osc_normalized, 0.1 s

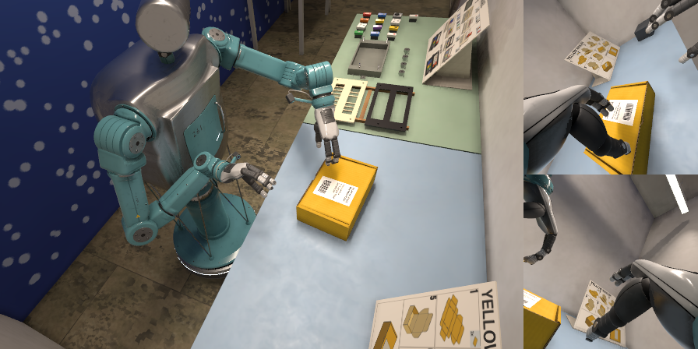R 431 -148 937, 89 -15 -42, 38 -23 89, 94, tips 15 -7 124, 22 101 126, 4 101 126. L 544 36 936, 0 -6 -100, -63 78 -5, 65, tips 15 -7 125, 21 -88 126, 4 -86 125. Base. Camera 688 -598 1590, -33 57 -75, 91 39 -11

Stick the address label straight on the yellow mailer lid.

[-0.004, -0.024, 0.014, 0.000, 0.000, 0.000, -1.00, 0.000, 0.000, 0.000, 0.000, 0.009, -0.003, 0.000, 0.000, 0.000, -0.015, 0.087, 0.036, -0.028, -0.002, 0.013, -1.00, 0.000, 0.027, -0.003, 0.000, -0.018, 0.000, 0.000, -0.030, 0.000, 0.000, 0.000, 0.000]
